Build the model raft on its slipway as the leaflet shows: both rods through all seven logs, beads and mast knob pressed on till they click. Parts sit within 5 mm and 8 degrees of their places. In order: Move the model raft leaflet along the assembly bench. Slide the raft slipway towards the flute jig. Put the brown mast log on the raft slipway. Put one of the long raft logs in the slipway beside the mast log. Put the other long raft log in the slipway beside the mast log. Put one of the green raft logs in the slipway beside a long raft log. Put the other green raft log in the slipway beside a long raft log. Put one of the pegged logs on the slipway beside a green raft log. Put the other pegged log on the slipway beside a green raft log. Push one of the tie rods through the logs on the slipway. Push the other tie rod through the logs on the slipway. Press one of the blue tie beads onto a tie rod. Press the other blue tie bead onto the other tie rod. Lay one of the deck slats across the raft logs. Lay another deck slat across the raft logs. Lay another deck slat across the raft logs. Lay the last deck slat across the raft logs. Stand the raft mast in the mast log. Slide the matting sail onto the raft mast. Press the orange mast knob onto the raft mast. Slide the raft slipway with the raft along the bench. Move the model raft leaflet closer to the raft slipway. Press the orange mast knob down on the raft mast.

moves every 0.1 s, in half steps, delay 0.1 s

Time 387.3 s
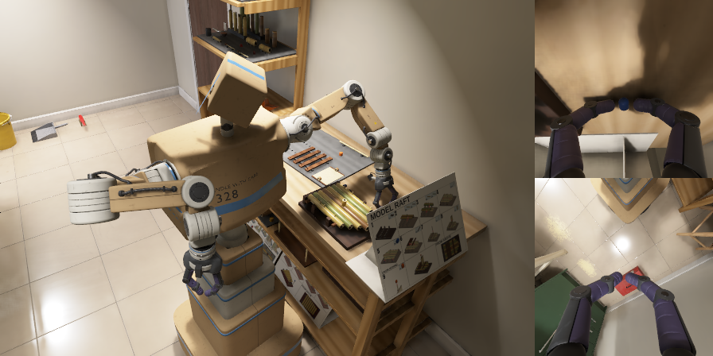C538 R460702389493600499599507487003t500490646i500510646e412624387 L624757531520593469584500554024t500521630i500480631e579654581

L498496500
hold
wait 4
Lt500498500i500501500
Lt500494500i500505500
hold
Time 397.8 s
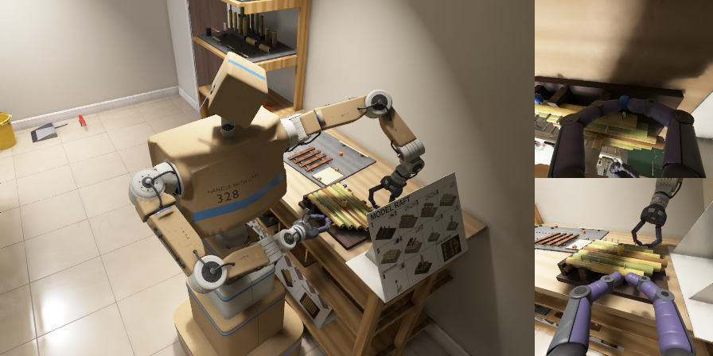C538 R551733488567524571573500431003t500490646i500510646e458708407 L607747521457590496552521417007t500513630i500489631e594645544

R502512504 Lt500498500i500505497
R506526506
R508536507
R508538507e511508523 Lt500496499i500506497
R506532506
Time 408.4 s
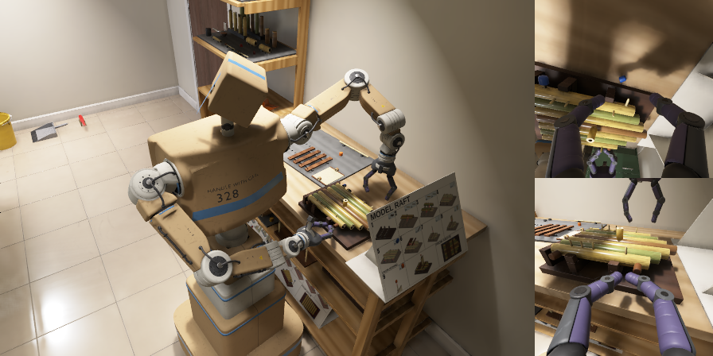C538 R555744491567525570572500431003t500490646i500510647e460711415 L608733527491599489579500439063t500545646i500466647e581640573

Lt500489500i500512500
Lt500488500i500505500
Lt500488500i500505500
Lt500488500
Lt500498499i500505499
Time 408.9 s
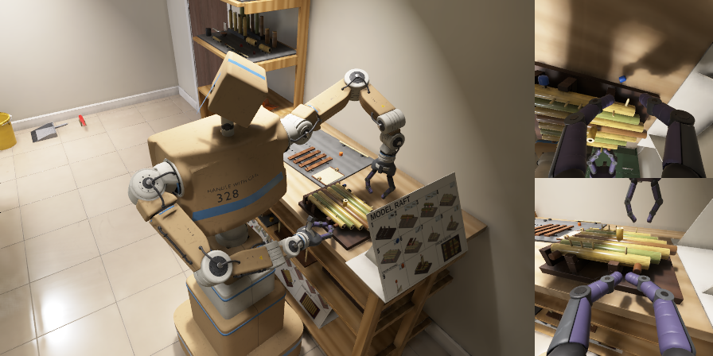C538 R555744491567525570572500431003t500490646i500510647e460711415 L608733527491599489579500439032t500527646i500479647e581640573

Lt500499500i500501500
Lt500498499i500502499
Lt500493499i500506498
Lt500499500i500499500
Lt500501500i500501500
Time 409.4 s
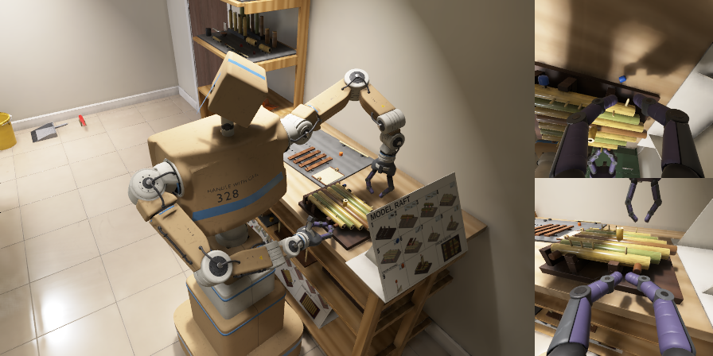C538 R555744491567525570572500431003t500490646i500510647e460711415 L608733527491599489579500439021t500521645i500484646e581640573

Lt500498499i500504499
L498504500500504500500t500501501i500499501
L498514500498508502500t500497500i500503499
L496522500498510504500t500499501i500495501
L496522500496510504500i500496501
L496522500496510504500
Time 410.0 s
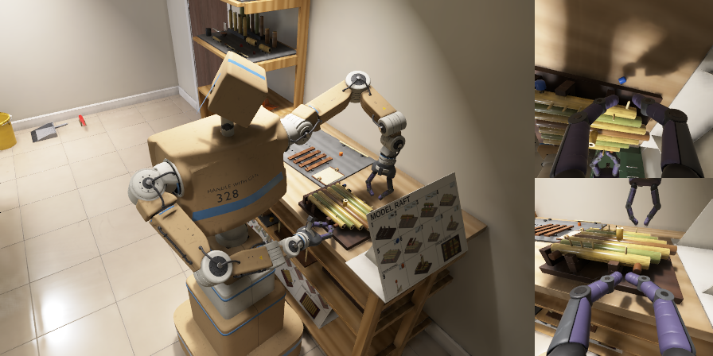C538 R555744491567525570572500431003t500490646i500510647e460711415 L608736527489599488576501435018t500520646i500485645e582642572

L494522500498510504500
L496522500498508502500
L496520500
L494520500498502500500
L494520500
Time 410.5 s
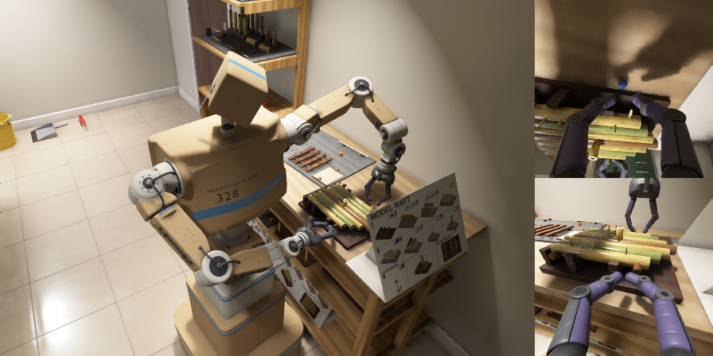C538 R555744491567525570572500431003t500490646i500510647e460711415 L607743526485598487571501429022t500520646i500481647e584647571

L494522500
L494522500
L494514500
hold
hold
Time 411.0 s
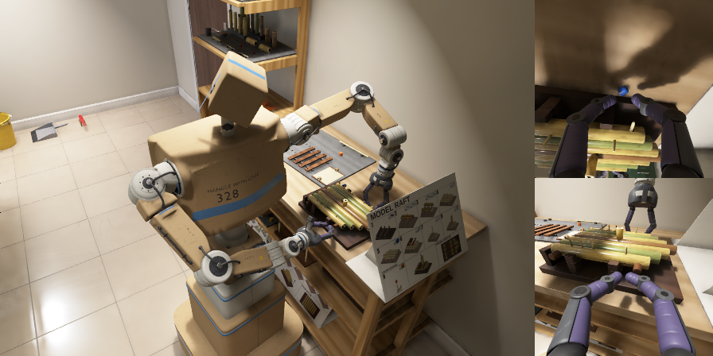C538 R555744491567525570572500431003t500490646i500510647e460711415 L607749526485598486570501429022t500520646i500481647e586651571

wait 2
L496498502
L496502500
L496506500
L494508502
L494508500
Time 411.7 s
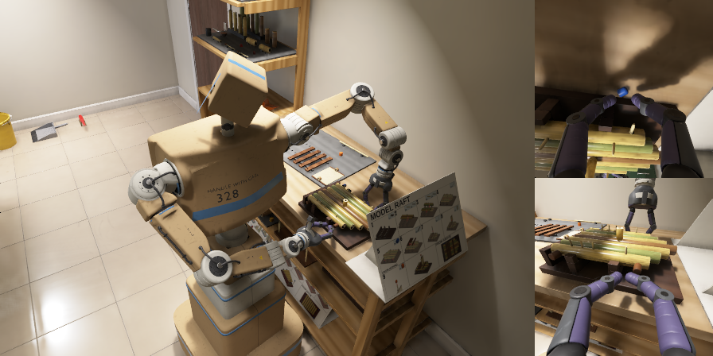C538 R555744491567525570572500431003t500490646i500510647e460711415 L606750526485598486570501429022t500520646i500481647e586652571

L494506500
L496506502
L496504502
L496504502
L496502502
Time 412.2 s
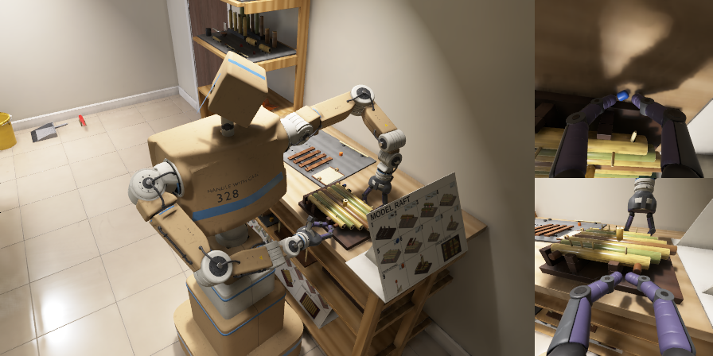C538 R555744491567525570572500431003t500490646i500510647e460711415 L606753526485598486570501429022t500520646i500481647e586655571

L496502502
hold
L496496502
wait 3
Lt500501501
hold
Lt500496500i500505500
Lt500495500
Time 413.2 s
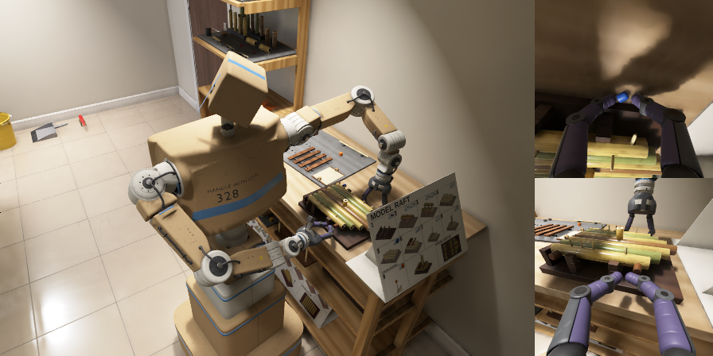C538 R555744491567524570572500431003t500490646i500510647e460711415 L606754526485598486570501429022t500519646i500481647e586655571

L496496502t500494500i500505500
Lt500495500i500505500
Lt500495500i500505500
Lt500494500i500506500
Lt500495500i500506500
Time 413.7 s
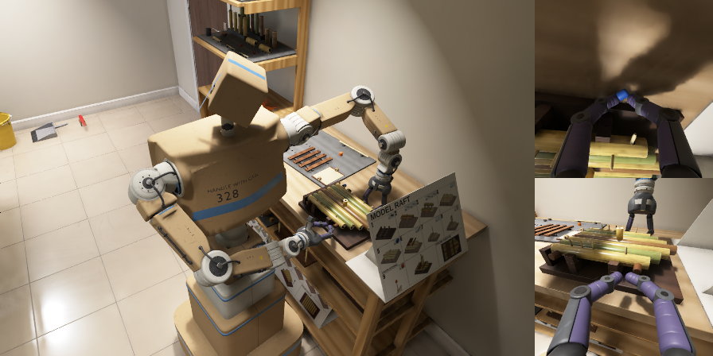C538 R555744491567525570572500431003t500490646i500510647e460711415 L606754525485598486570501429008t500512646i500487647e586655571

Lt500495500i500506500
Lt500499499i500502499
Lt500495498i500507497
Lt500495498i500507497
hold
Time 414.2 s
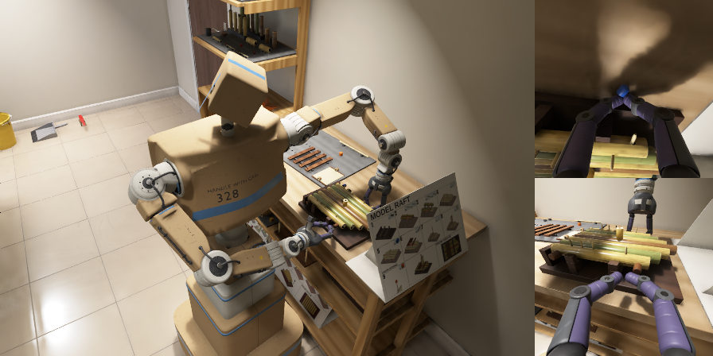C538 R555744491567525570572500431003t500490646i500510647e460711415 L606754526485598486570501429000t500505645i500496645e586655571

hold
Lt500495498i500507497
Lt500494497i500508496
Lt500493497i500509496
Lt500492497i500511495
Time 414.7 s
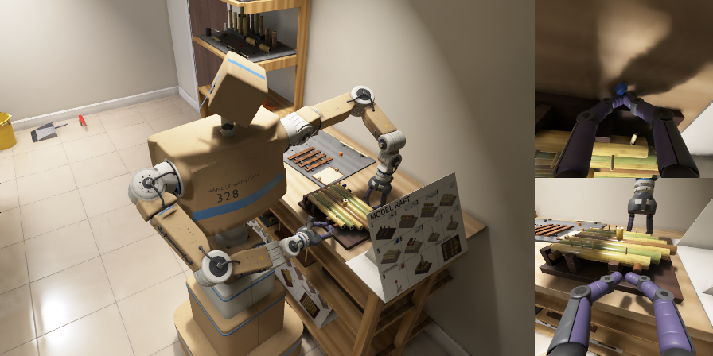C538 R555744491567525570572500431003t500490646i500510647e460711415 L606754526485598486570501429000t500506646i500494646e586655571

hold
hold
Lt500492496i500512495
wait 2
L498496506i500512495
L501496508t500496497i500508496
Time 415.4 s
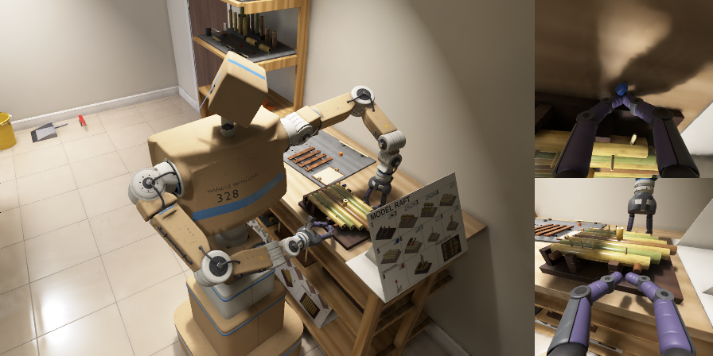C538 R555744491567525570572500431003t500490646i500510647e460711415 L606754526485598486570501429000t500505646i500494647e586655571

L503496508t500501499i500501498
L503496508t500506501i500496501
L503496508i500496501
L503494508
L503494508
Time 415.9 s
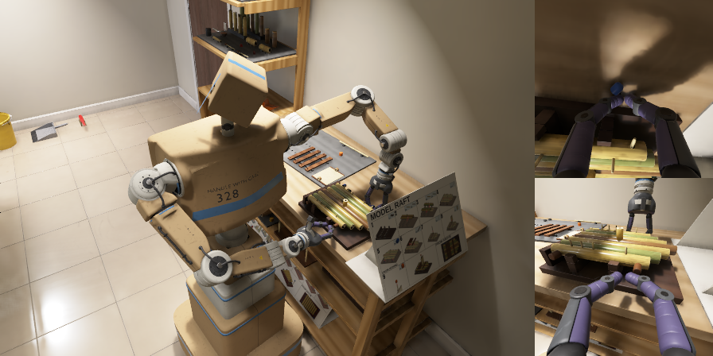C538 R555744491567525570572500431003t500490646i500510647e460711415 L608754527485598486570501429001t500509646i500492647e586655571

L503496508i500499500
L503496510
L501496510
L501496508
L503496508
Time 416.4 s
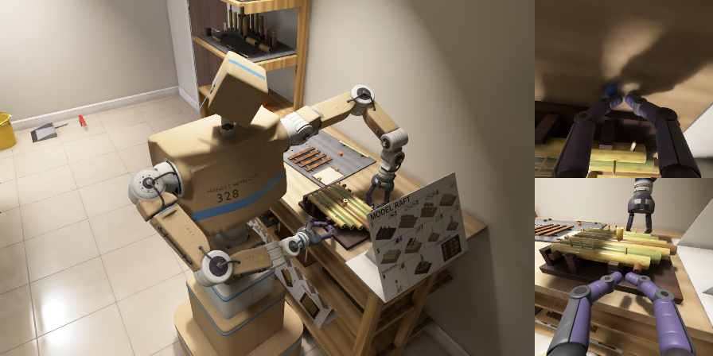C538 R555744491567525570572500431003t500490646i500510647e460711415 L610753529485598486570501429003t500510646i500491647e586655571

L503496508
L503496508
L503496508
L501494508
hold
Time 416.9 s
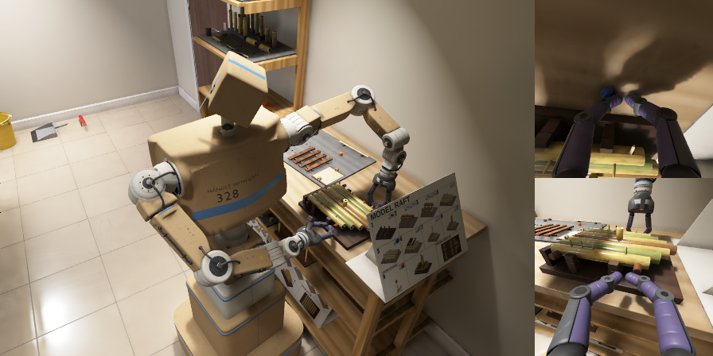C538 R555744491567525570572500431003t500490646i500510647e460711415 L612753531485598486571501429003t500510646i500491647e586654571

L498496502
hold
hold
L494496502
L494494502t500506500i500494500
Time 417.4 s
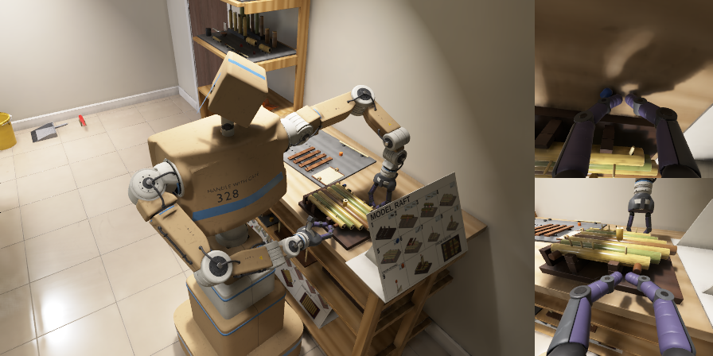C538 R555744491567525570572500431003t500490646i500510647e460711415 L612753531485598486570501429003t500510646i500491647e586655571

L496484500t500511500i500489500
L496474498500498500500
L494470498
L494472500502494498500
L494482506504486498500
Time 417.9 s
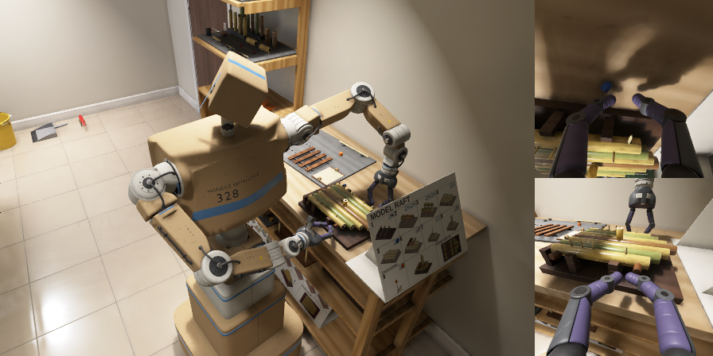C538 R555744491567524570572500431003t500490646i500510647e460711415 L612748531486598486572501431024t500521646i500480647e586651571

L491492509504478496500
L489496513506470494500
L489496515508464495500
L489496515510460495500
L489496515510460495500
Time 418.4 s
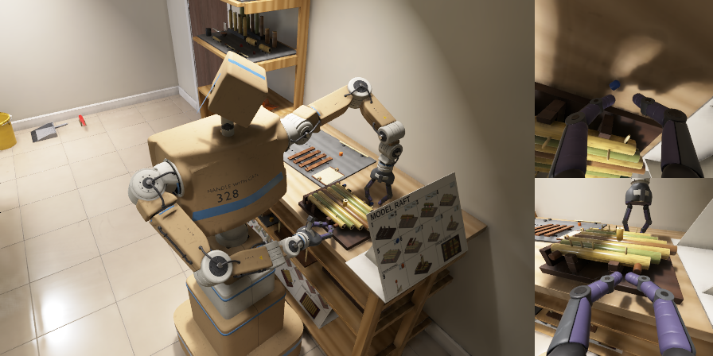C538 R555744491567524570572500431003t500490646i500510647e460711415 L611748534493599489587501451025t500521646i500480647e583648574

L489496515510462495500
L491496513508464495500
L493496512506472496500
L493496508504482498500
L494496504502490498500
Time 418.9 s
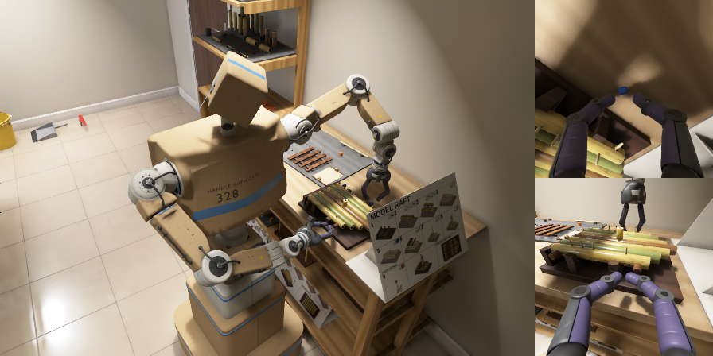C538 R555744491567525570572500431003t500490646i500510647e460711415 L610748537499600496598500481025t500521646i500480647e582646575

hold
hold
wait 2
L498498500
hold
hold
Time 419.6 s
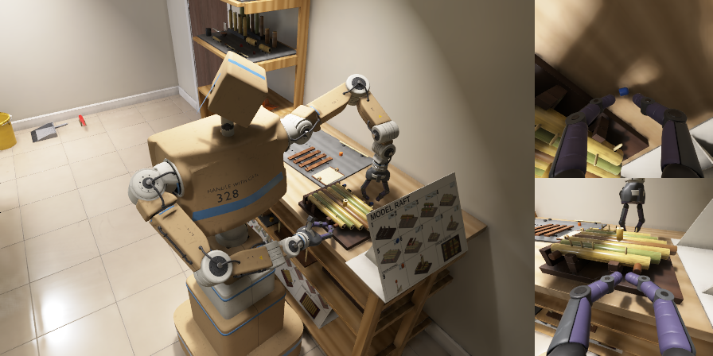C538 R555744491567525570572500431003t500490646i500510647e460711415 L609748537500600496599499483025t500521646i500480647e581646575

hold
L496504500502492500500
L498512500504482500500
L498514502504478500500
L498514502502480500500
L496510500502484500500
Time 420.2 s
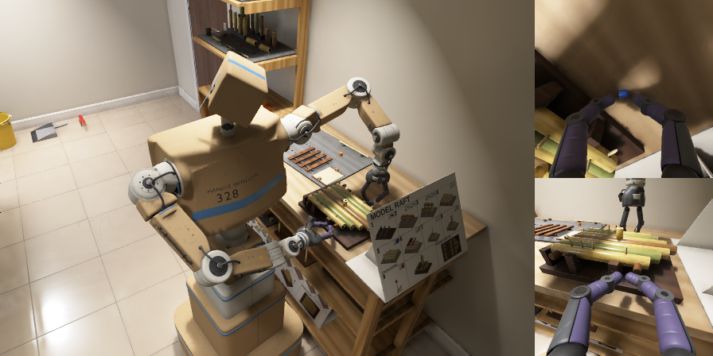C538 R555744491567525570572500431003t500490646i500510647e460711415 L610750537500600498600500493025t500521646i500480647e583649575

L496508500502490500500
L498504500
L498502502500498500500
L496502502
L496502502
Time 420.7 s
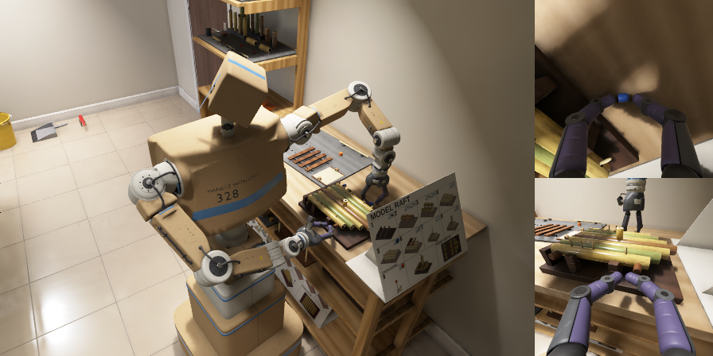C538 R555744491567525570572500431003t500490646i500510647e460711415 L610753537499600499600501502025t500521646i500480647e584652574

hold
hold
Lt500495500i500506500
hold
Lt500495500
Lt500495500i500506500
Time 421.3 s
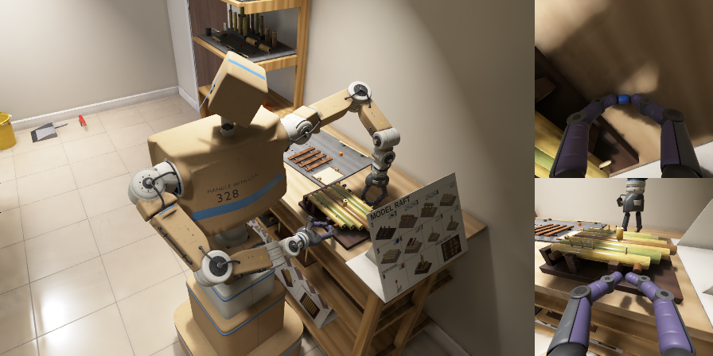C538 R555744491567525570572500431003t500490646i500510647e460711415 L609754537499600499600501502018t500517646i500483647e584653574

Lt500495500i500506500
Lt500498499i500503499
Lt500495497i500509496
L498492500t500491496i500515493
L498484502t500489495i500517492
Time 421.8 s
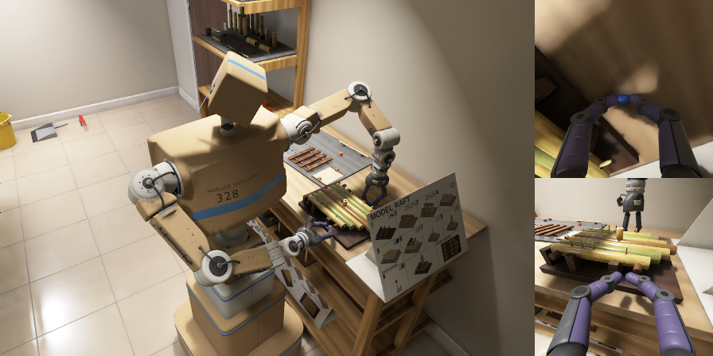C538 R555744491567525570572500431003t500490646i500510647e460711415 L610754537499600499600501502012t500515646i500486647e584652574

L506478506i500516493
L511476515
L508480529500494500500
L499484544500486498500
L490488559500480498500
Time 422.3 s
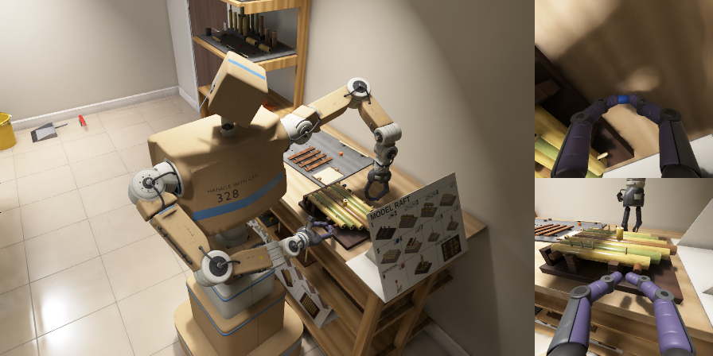C538 R555744491567524570572500431003t500490646i500510647e460711415 L612750540499600499600501504010t500514645i500487646e582648575

L483492569500476500500
L479494573500474500500
L479494577500474500500
L479494575500474500500
L481494575500474498500
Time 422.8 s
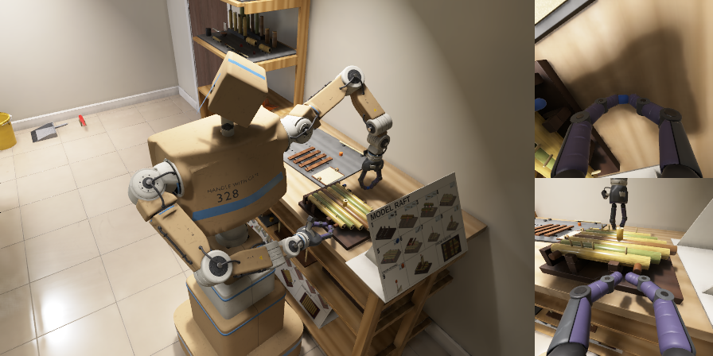C538 R555744491567524570572500431003t500490646i500510647e460711415 L608748558500600499597500525010t500514645i500487646e575638579

L481494573500474498500
L481494573500474500500
L481496575500474500500
L481496573500474500500
L482494567500476498500
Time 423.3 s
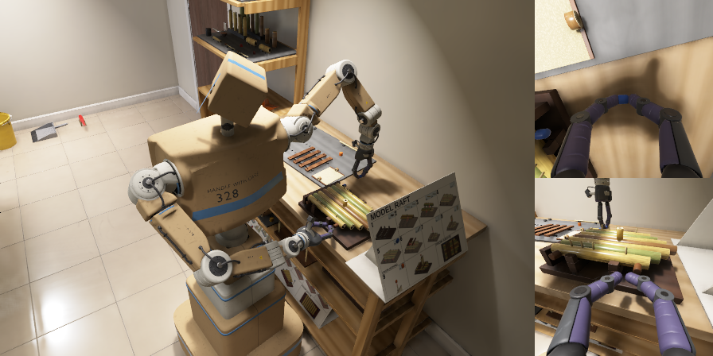C538 R555744491567524570572500431003t500490646i500510647e460711415 L604748578501600499588500548010t500514645i500487646e567633584

L484496555502482498500
L487500539502486500500
L492502526500490500500
hold
hold
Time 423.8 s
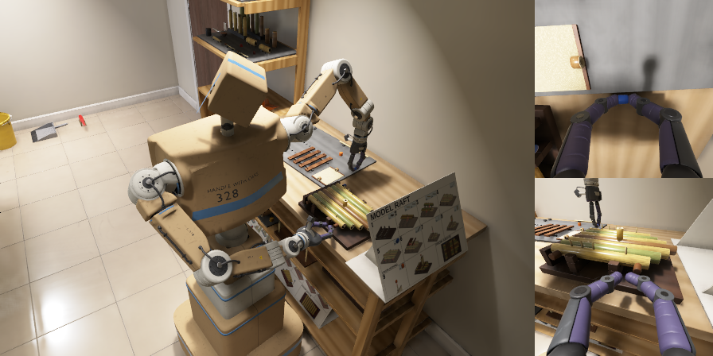C538 R555744491567525570572500431003t500490646i500510647e460711415 L601748592501600499579499562010t500514645i500487646e564633586

hold
L498502504
L497508508
L495508508
L496508504
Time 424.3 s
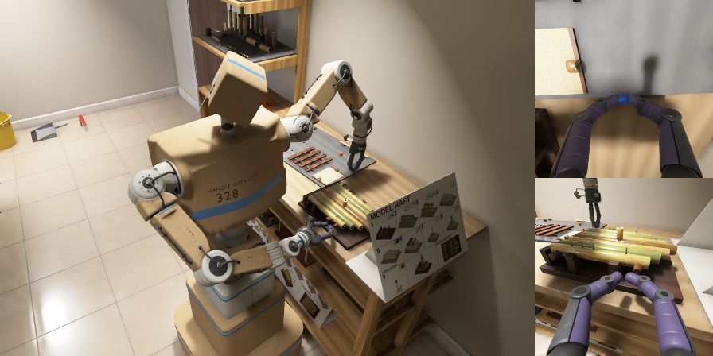C538 R555744491567525570572500431003t500490646i500510647e460711415 L601750593501600499579499562010t500514645i500487646e564635587

L496506502
L498504500500500500500
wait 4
L498498502
hold
L498500500
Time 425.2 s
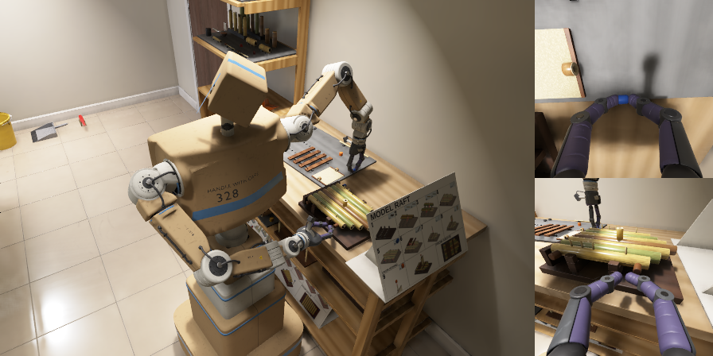C538 R555744491567525570572500431003t500490646i500510647e460711415 L601752593501600499579500562010t500514645i500487646e565636587

L498496500
hold
hold
L496498500
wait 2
Lt500492497i500512495
Lt500497499i500505499
Lt500501500i500499500
Lt500503500i500497500
Lt500503500i500496500
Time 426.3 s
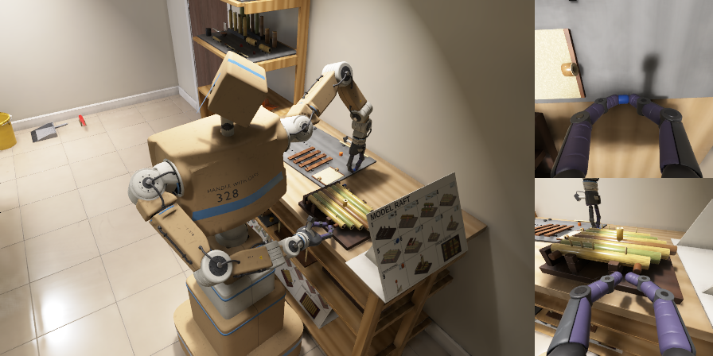C538 R555744491567525570572500431003t500490646i500510647e460711415 L601752593501600499579500562013t500516646i500486646e565636587

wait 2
Lt500501500
hold
Lt500501500
Li500498500
hold
L498496500
L498490500
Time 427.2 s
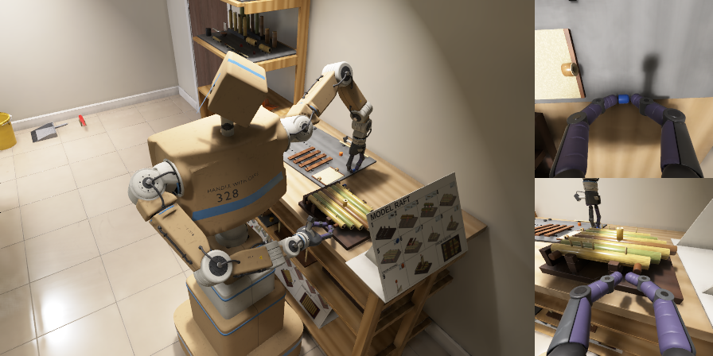C538 R555744491567525570572500431003t500490646i500510647e460711415 L601752593501600499579500562019t500518646i500482646e565636587

L498484500t500499500
L496480500t500500501
L496478500
L496480500t500501500
L498482502500504502500
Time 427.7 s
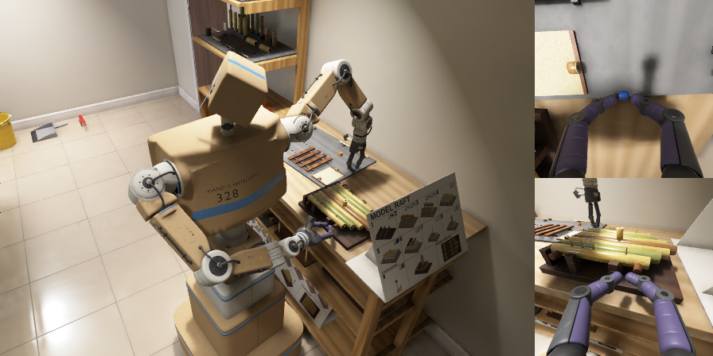C538 R555744491567524570572500431003t500490646i500510647e460711415 L601748593501600499579499562020t500519646i500482646e564633586

L498486502500512504500
L498492500498520504500
L500498500498532506500
L500498500497540508500
L500498500497544510500
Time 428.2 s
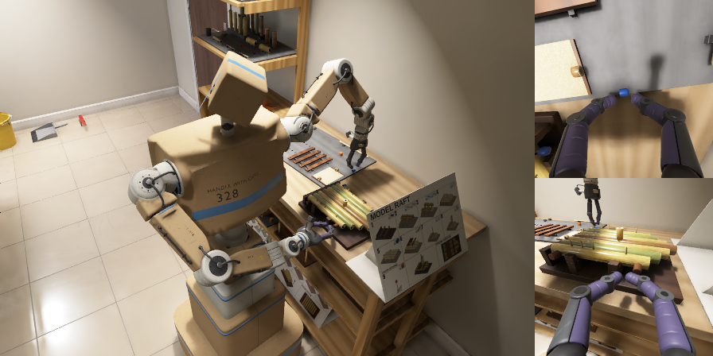C538 R555744491567525570572500431003t500490646i500510647e460711415 L601746593497600498589504545021t500519646i500482646e566633584

L498498500497546510500
L498498500497548510500
L498496500499546508500
L498496498499546508500
L500498498497546510500
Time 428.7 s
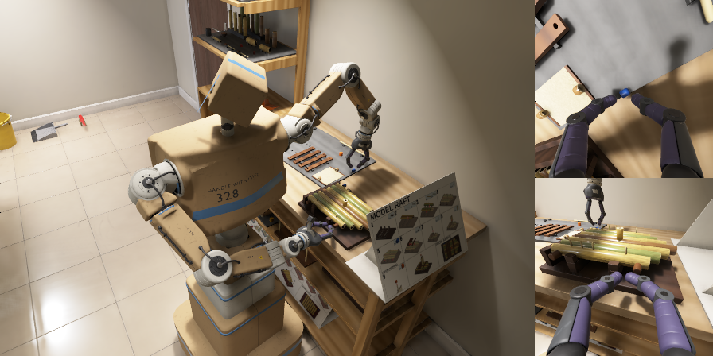C538 R555744491567525570572500431003t500490646i500510647e460711415 L601746593487599500599513504021t500519646i500482646e573633579

L500498500497546510500
L500498500497548510500
L498498498497546510500
L498496498497546508500
L498496498497546508500
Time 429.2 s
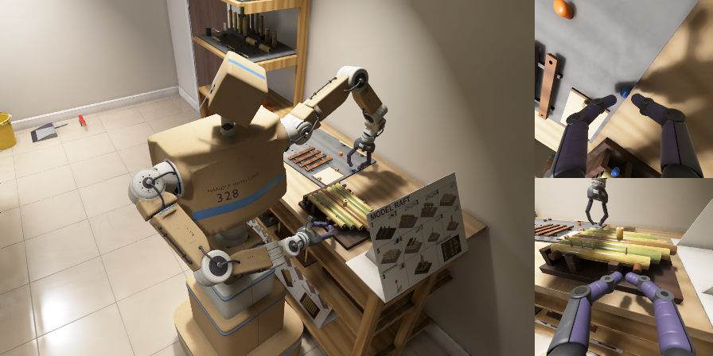C538 R555744491567525570572500431003t500490646i500510647e460711415 L602747593479598505590522462021t500519646i500482646e578635573

L498496500499546510500
L498498500499544510500
L498498498497540508500
L498498498498532506500
L498496500500522504500
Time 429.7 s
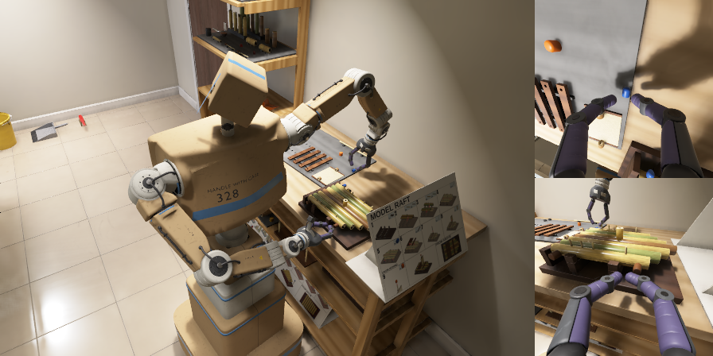C538 R555744491567525570572500431003t500490646i500510647e460711415 L602747593475596513568527431021t500519646i500482646e582635568

L498496500500512502500
hold
hold
hold
L496500500
L496504500
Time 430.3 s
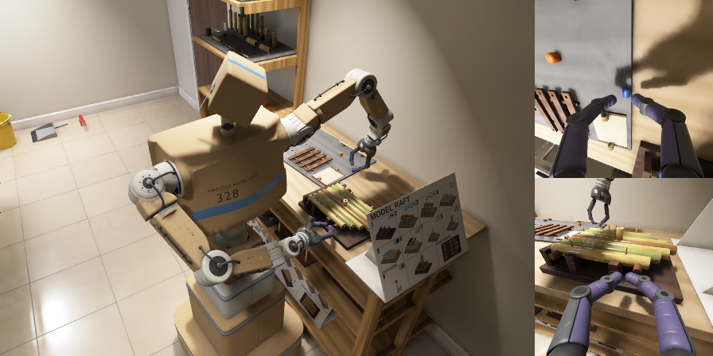C538 R555744491567525570572500431003t500490646i500510647e460711415 L602747593474595515559528425021t500519646i500482646e583635566

L498508500
L498508502500502498500
L496506502
L496508500
L498508500
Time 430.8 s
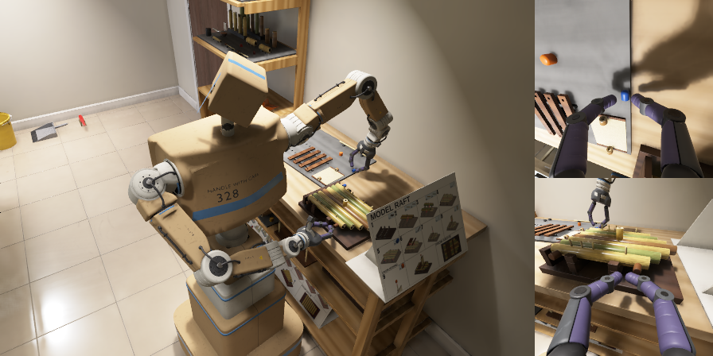C538 R555744491567525570572500431003t500490646i500510647e460711415 L602749593475596515559528424021t500519646i500482646e583637566

L498508500
L496506500
L496504502
L498502502
L498502502
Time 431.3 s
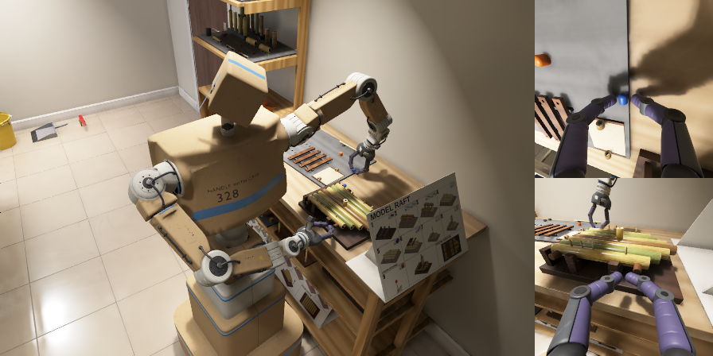C538 R555744491567525570572500431003t500490646i500510647e460711415 L602752593475596515559528424021t500519646i500482646e584639567

L496502500
hold
L496496500
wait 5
Lt500496500i500504500
hold
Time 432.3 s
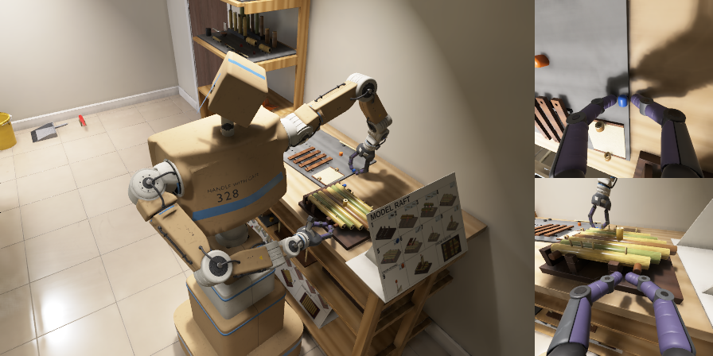C538 R555744491567525570572500431003t500490646i500510647e460711415 L602753593475596515559528424020t500519646i500482646e584640567

Lt500496500
Lt500496500i500504500
Lt500496500i500504500
L496498500t500498500i500501500
Lt500497499i500505498
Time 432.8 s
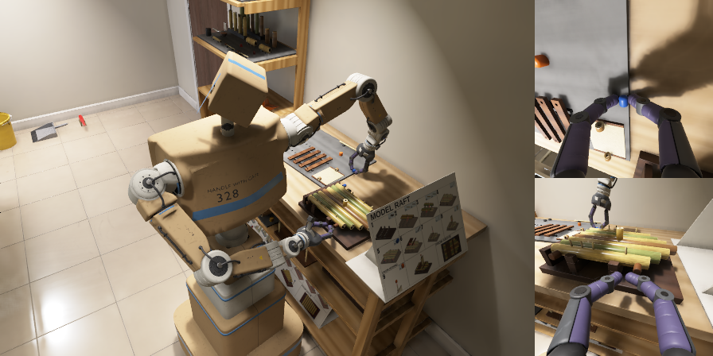C538 R555744491567525570572500431003t500490646i500510647e460711415 L602753593475596515559528424011t500514646i500486647e584640567

Lt500493497i500511495
Lt500490495i500516493
hold
Lt500490496
hold
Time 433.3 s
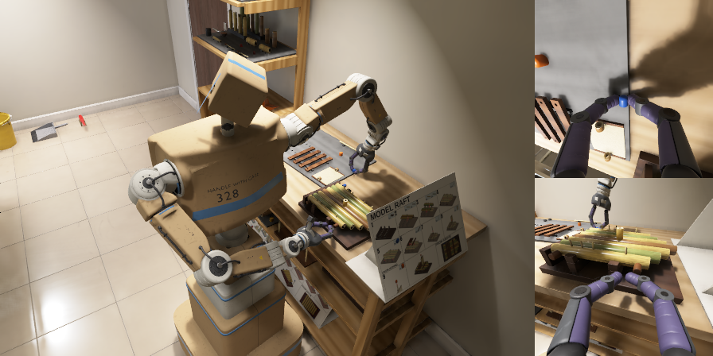C538 R555744491567525570572500431003t500490646i500510647e460711415 L602753593475596515559528424008t500512645i500487646e584640567

hold
hold
hold
hold
R500496498 L498488500t500489495i500516493
R504496498 L498480498t500488495i500517493
